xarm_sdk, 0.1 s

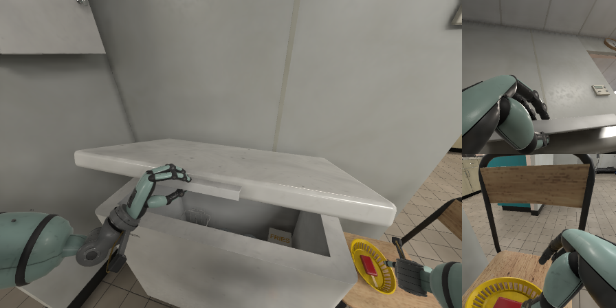R 573 -476 655, 58 -1 -82, -2 -100 0, 42, tips 15 7 124, 15 86 125, 6 43 74, -10 40 66. L 418 222 1021, 73 -66 -17, -30 -8 -95, 12, tips 12 -27 124, 26 -54 123, 5 -56 122, -12 -56 120. Camera 135 24 1298, 83 23 -52, 26 -97 0
right.set_servo_cartesian([573.3, -476.1, 655.0, -179.9, -35.2, -1.1])
right.set_gripper_position(374)
right.move_thumb(15.3, 7.3, 124.4)
right.move_index(15.2, 85.7, 125.2)
right.move_middle(6.2, 43.4, 74.3)
right.move_ring(-10.1, 40.2, 66.1)
left.set_servo_cartesian([417.9, 222.0, 1020.6, -100.4, -14.5, -129.4])
left.set_gripper_position(111)
left.move_thumb(12.5, -27.3, 123.8)
left.move_index(26.3, -54.1, 122.8)
left.move_middle(4.7, -55.5, 122.5)
left.move_ring(-11.7, -56.0, 119.9)

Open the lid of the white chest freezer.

right.set_servo_cartesian([573.1, -476.3, 655.0, -179.8, -35.2, -1.2])
right.move_thumb(15.3, 8.0, 124.3)
right.move_index(15.3, 85.0, 125.1)
right.move_middle(6.0, 43.4, 74.8)
right.move_ring(-10.2, 40.2, 66.2)
left.set_servo_cartesian([440.7, 222.4, 1072.2, -104.3, -18.0, -128.3])
left.set_gripper_position(0)
left.move_thumb(20.5, -60.3, 110.8)
left.move_index(19.9, -39.6, 115.6)
left.move_middle(4.9, -52.3, 121.3)
left.move_ring(-11.9, -54.7, 119.9)
